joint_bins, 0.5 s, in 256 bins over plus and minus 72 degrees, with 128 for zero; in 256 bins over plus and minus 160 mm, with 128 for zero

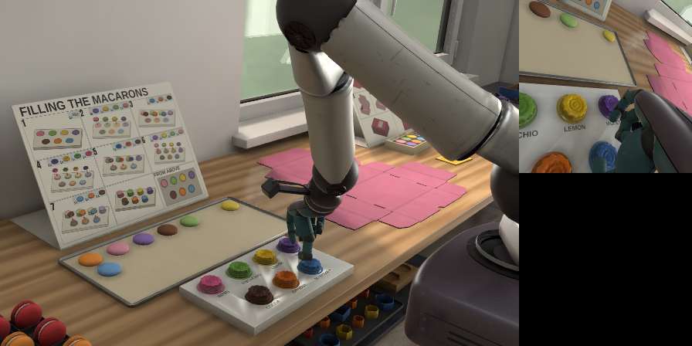R joints -33 58 -46 123 -29 -20 81, 479 -104 50, 0 0 -100, 78 -63 0, 32, tips 16 14 108, 16 79 109, 7 43 74, -10 40 65, -22 39 59. Torso joints 730. Camera -111 797 599, 57 -74 -34, -77 -63 7

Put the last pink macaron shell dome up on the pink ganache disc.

135 126 149 94 128 164 129 85 128 128 128 128 128 128 128 128 128 128 128 128 128 128 128 128
